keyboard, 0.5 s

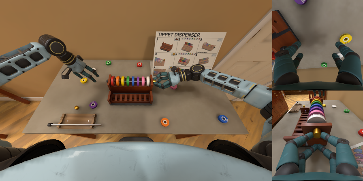R 125 457 341, -91 42 1, 2 1 100, 15, tips 19 -17 130, 19 14 130, -19 4 130, -19 -5 130. L -287 425 366, 18 98 12, -92 12 36, 88, tips 19 54 132, 19 -50 132, -19 -50 132, -19 51 132. Base. Head 0 58. Camera 542, 0 85 53, 100 0 0

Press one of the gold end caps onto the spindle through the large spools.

R> x14 L> a13 f4 w7 k1 q18 l9 x12 thumb 0 -5 -1 index 0 5 0 middle 0 5 0 ring 0 -5 0
